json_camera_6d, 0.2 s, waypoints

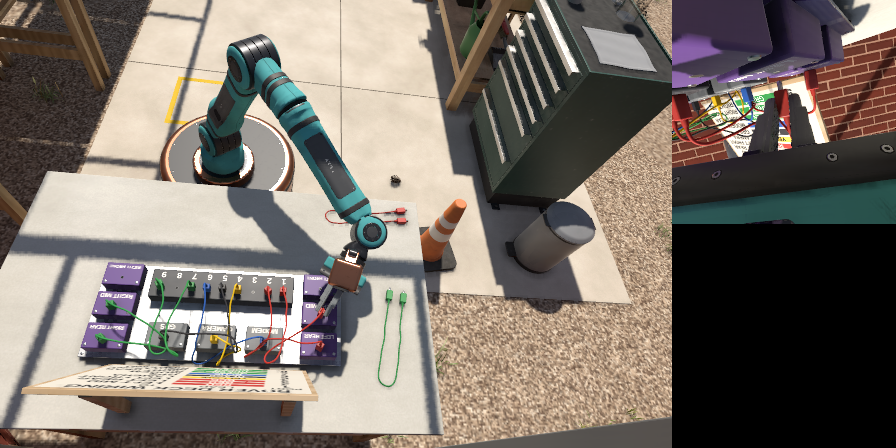R -31 213 1004, -51 85 -15, 86 49 -16, 13. Camera 1889, 14 -51 -85
{"arm": {"position": [-0.031, 0.213, 1.004], "rotation": [0.058, 0.208, 0.976, 0.856, 0.493, -0.156], "gripper": 0.013}}

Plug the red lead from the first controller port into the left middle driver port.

{"arm": {"position": [-0.033, 0.218, 1.013], "rotation": [0.054, 0.195, 0.979, 0.862, 0.486, -0.145], "gripper": 0.000}}
